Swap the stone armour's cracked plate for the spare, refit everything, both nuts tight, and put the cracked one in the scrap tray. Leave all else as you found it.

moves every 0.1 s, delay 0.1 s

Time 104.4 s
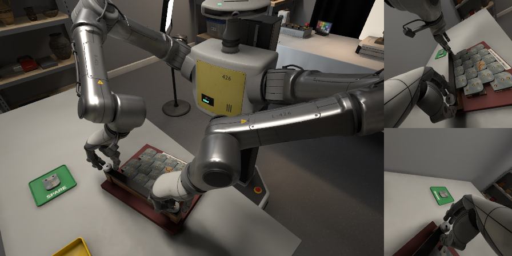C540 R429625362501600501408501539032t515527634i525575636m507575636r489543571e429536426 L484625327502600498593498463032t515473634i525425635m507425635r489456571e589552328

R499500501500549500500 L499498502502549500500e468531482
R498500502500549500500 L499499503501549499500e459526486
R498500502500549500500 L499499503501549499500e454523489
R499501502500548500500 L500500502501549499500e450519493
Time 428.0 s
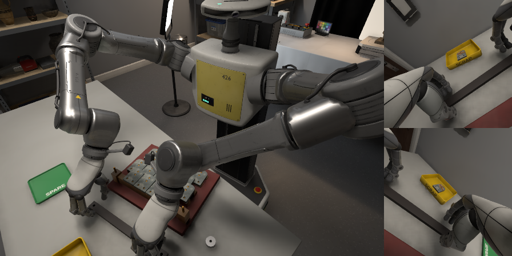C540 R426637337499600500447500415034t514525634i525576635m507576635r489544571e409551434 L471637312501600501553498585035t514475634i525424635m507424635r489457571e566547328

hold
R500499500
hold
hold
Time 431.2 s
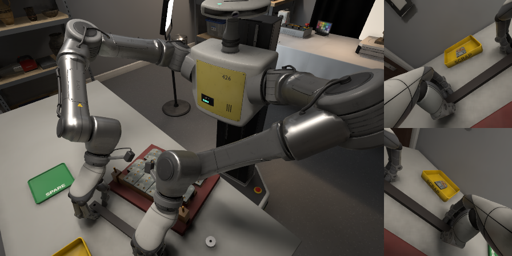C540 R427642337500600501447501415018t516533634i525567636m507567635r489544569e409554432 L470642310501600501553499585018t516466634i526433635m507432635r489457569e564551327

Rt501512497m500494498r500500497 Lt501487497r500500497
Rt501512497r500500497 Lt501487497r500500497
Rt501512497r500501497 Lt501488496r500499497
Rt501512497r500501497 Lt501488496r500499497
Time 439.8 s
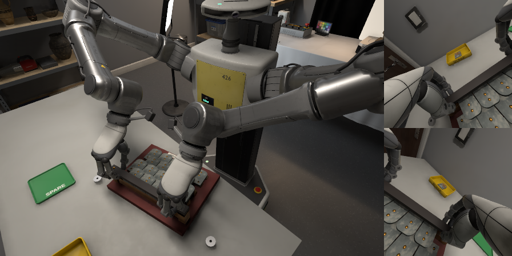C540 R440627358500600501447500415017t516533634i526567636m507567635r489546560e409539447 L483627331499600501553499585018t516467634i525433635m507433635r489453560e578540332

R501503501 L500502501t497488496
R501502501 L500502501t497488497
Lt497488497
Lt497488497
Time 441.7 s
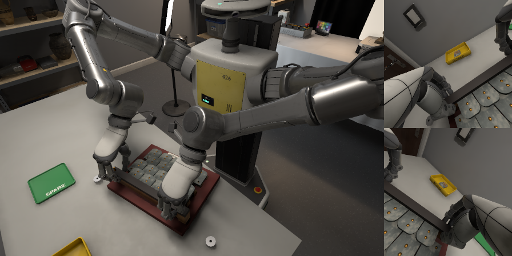C540 R440629358500600501447500415022t515531634i526568636m507568635r489546560e409539446 L483629331499600501553500585022t515469634i525431635m507431635r489453560e577541332

Rt499494500i500508500m500507500r500498505 Lt499506499i500494500m500493500r500502505
Rm500506500r500497507 Lt499505500i500495500r500503507
Rt500498500r500497507 Lr500503507
Rr500499506 Li500498500r500501506
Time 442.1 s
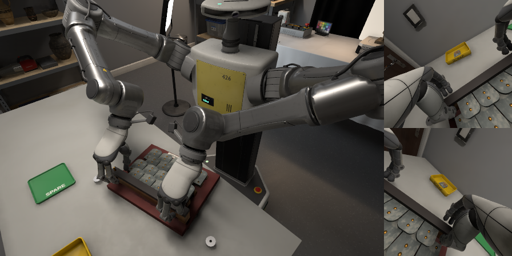C540 R440629358500600501447501415034t514525634i526576636m507575635r489543567e409539446 L483629331499600501553500585034t514475634i525425635m507425635r489456567e577541332

Rm500501500
Rr500501503 Lr500500503
hold
Rr500500501
hold
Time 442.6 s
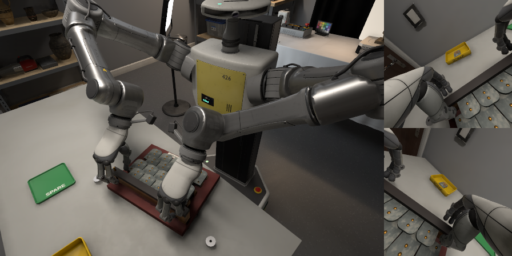C540 R440629358500600501447500415035t514525634i526576636m507576635r489543571e409539446 L483629331499600501553500585035t514475634i525424635m507425635r489456571e577541332

hold
R500489502 L501489501500500499500
R499480502 L503480500500499499500e503487509
R492476505500496500500 L509476495500494499500
R484479507500490500500 L515481490500490500500m500499500
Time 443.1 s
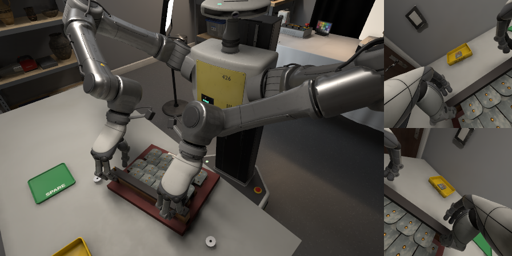C540 R439623358500600501449501414035t514525634i526576636m507576635r489543571e409537450 L485623330500600501550499587035t514475634i525424635m507425635r489456571e579537335

R477487507499486500500 L519488485500486500500
R475495507500485500500t500499500m500501500 L522495484500484499500t500501500i500499500
R475500508500484500500 L523499483499483499500
R475501509500483499500t500498500i500501499m500501500 L524501483499483499500m500499500e507500501
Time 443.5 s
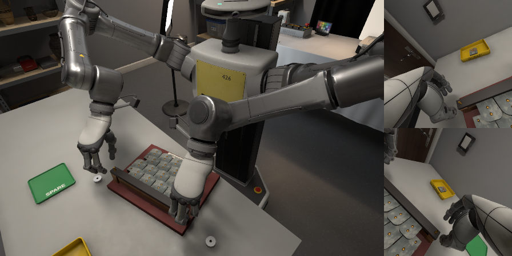C540 R429619361499600501468500405035t514525634i526576636m507577635r489543571e401542461 L493620324499600502530499595036t514476634i525423635m507424635r489456571e585537336

R475503509500483499500m500501500 L525503483500483499500e507501501
R475507509500484500500i500502500m500501500 L524506483500484499500t500501500i500499500m499498500e506503499
R478513507499486500500 L520513485500486500500e502507496
R482518504499489500500 L516520488499489500500e497509493
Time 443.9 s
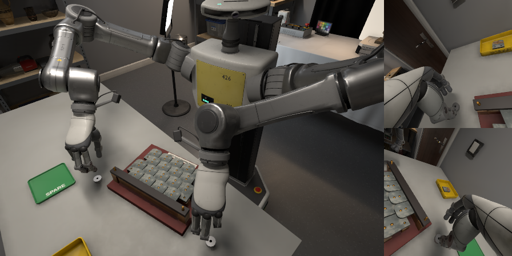C540 R419622364499600501491500400038t514524634i526578635m507578635r489543571e394552470 L503623317499600502508498600038t514476634i526422635m507422635r489456571e589538336

R489523502500493500500 L510525493499494499500
R495525501 L505526497500497499500
R500526501 L502526501500499500500
R502523502e499508493 L501522503
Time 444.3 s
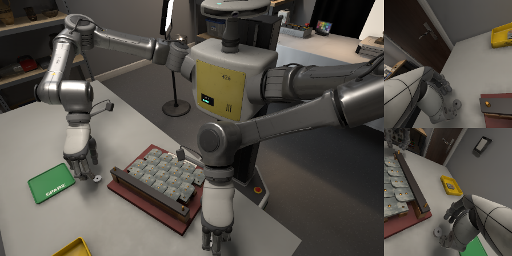C540 R416633365499600501497501400038t514524634i526578636m507578635r489543571e391558470 L505634314500600502502498600038t514477634i526422635m506421635r489456571e586543332

R502514502e500504495 L501514503
Re500502497
R501499501
hold
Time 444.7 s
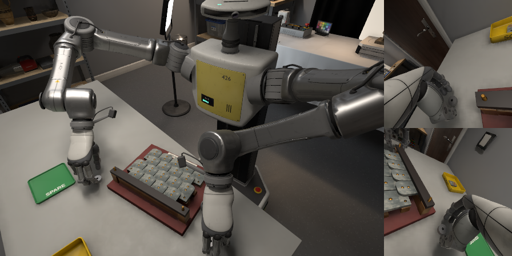C540 R416636365499600500497500400038t514524634i526578636m507578635r489543571e391559469 L505637315500600501502499600038t514477634i526422635m506421635r489456571e585545331

hold
hold
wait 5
R501503501i500499500 L500502500t500498500
R500507501 L500504499499500499500t500499500i500501500m500501500
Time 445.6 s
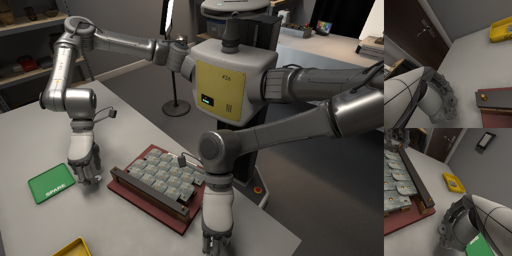C540 R416637365499600500497500400038t514524634i526578636m507578635r489543571e391559469 L505638315500600501502499600038t514476634i526422635m506421635r489456571e585545331

R500510501t500501500m500499500 L500506498t500496500
R500509501 L501506498t500492499i500503500m500503500r500500498
R501507501 L501505499t500499500i500499500m501500500r500501500
R501505501 L501504500t499503500i500499500m501500500r500500501
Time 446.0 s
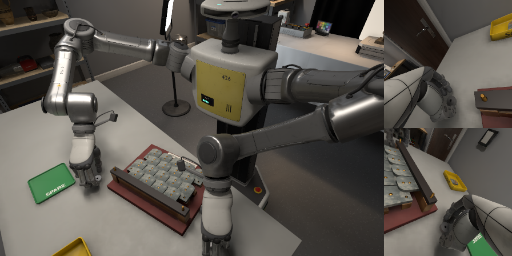C540 R416641365499600501497501400037t514524634i526578636m507577635r489543571e391561468 L505640314501600501502499600031t515471634i525424635m507424635r489457570e584546330

R501504501 L501504501i500499500r500500501
R500503501 L501504501
R500502501
hold
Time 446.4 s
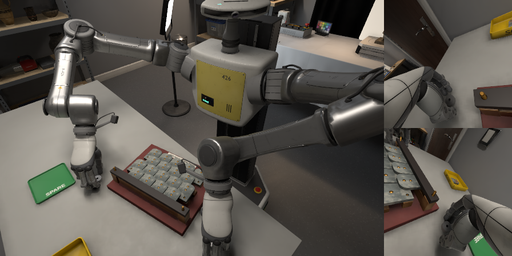C540 R416642365499600500497500400037t514524634i526577636m507577635r489543571e390561468 L505642314500600500502500600036t514475634i525423635m507423635r489457571e584547329

hold
Rt500503500i500496500m500497500 Lt501497500i500502500m500503500
Rt501506500i500492500m500493500 Lt501493500i500506500m500506500
Rt502509500i500489500m500490500 Lt502490500i500509500m500509500
Rt502510500i499494500m500495500 Lt501494500m500503500
Rt501503500i499493499m500495500 Lt500496499i500501500m499502500r500500499
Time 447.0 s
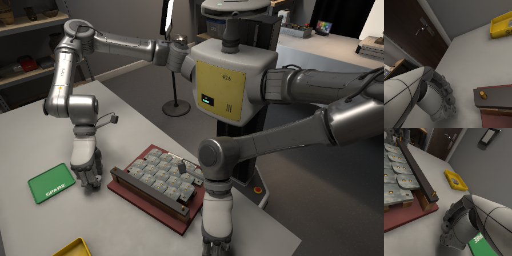C540 R416642365499600500497500400023t515531634i526570636m507569635r489543571e390562468 L505642314500600501502499600022t515468634i526430635m507430635r489457571e584547329

Rt500499500i499497499m500499500 Lt500492498i499501499m499503499r500500497
Rt500503499i500495499m500496499r500500499 Lt500493498r500500497
Rt500508498i499495499m499495498r500500497 Lt500497499m500502499r500500497
Rt500508498 Lt500497499i500503499m500502499r500500497
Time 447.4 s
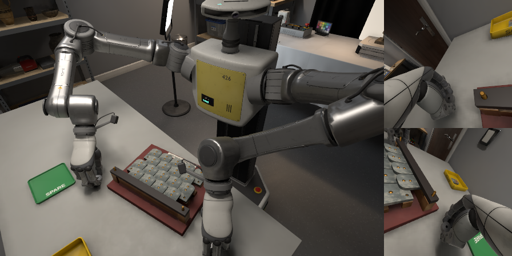C540 R416642365499600500497500400020t516532634i526568636m507568635r489543571e390562468 L505642314500600501502499600019t516466634i525430635m506431635r489456568e584547329

Rt500510497i499494498m500495498r500500497 Lt500497499r500500497
R500501502t500509497r500500497 Lt500496499r500500497
Rt500509498r500500497 Lt500495499i500502500r500499497
Rt500509498r500500497 Lt499495499
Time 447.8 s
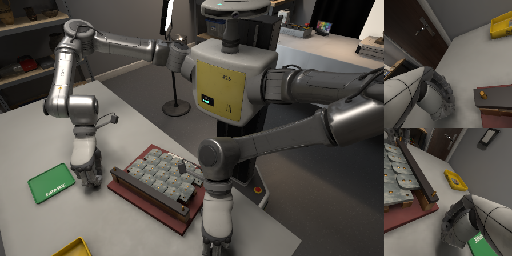C540 R416642365499600500497500400018t516533634i526568635m507567635r489543567e390562468 L505642314500600501502499600019t516466633i525431634m506431635r489456565e584547329

R500499502t500509498i499494499r500501497 L501498501t499495499m500503499r500499498
R501497502t500508498r500501497 L500496500t499495499i499503499r500499498
R501493501t500509498r500501497 L500492500t499495499
R501489501t500506499i500496499m500496499r500501498 L500489501t499494498r500499498
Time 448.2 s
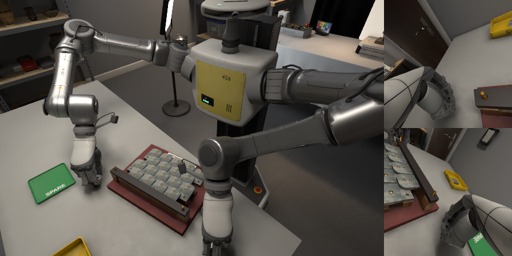C540 R416642365499600501497501400018t516533634i526567636m507567635r489544563e391561468 L505641314500600500502499600019t516466634i525431635m506431634r489455562e584547330

R501489501t499506499r500501499 L501489501t499494498r500499499
R501493501t500507498r500501500 Lt499494498
Rt500507498m499497499 Lt499494498i500503499m500503499
Rt500507498 Lt499494498
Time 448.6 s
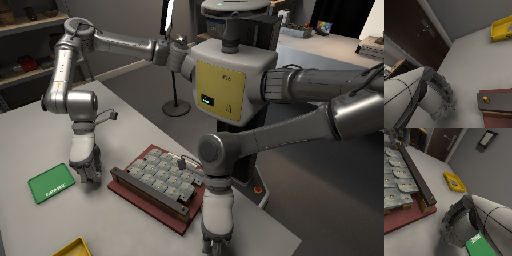C540 R416638365499600501497500400019t516532634i526567636m507567635r489546562e391560469 L505638314500600500502500600019t516466633i525431635m506431634r489454561e585546330

Rt500507498 Lt499493498
Rt500507498 Lt499493499i500504500
Rt500507499 Lt499493499m500504499
Rt499507499 Lt499493498
